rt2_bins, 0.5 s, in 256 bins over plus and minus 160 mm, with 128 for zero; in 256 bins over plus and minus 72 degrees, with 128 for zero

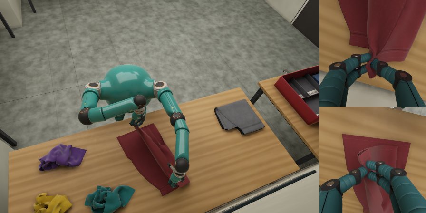R 363 63 984, 3 -5 -100, -51 86 -5, 0, tips 0 -17 143, 12 -5 144, -12 -4 144. L 723 264 917, 11 0 -99, -52 85 -6, 0, tips 0 4 145, 12 -10 146, -12 -11 146. Base. Camera 985 46 2130, -54 12 -83, 10 99 8

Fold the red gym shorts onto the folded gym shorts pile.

0 141 93 124 142 136 122 255 128 128 128 128 128 128 128 128 128 131 112 118 143 128 121 255 128 128 128 128 128 128 128 128 128 128 128 128
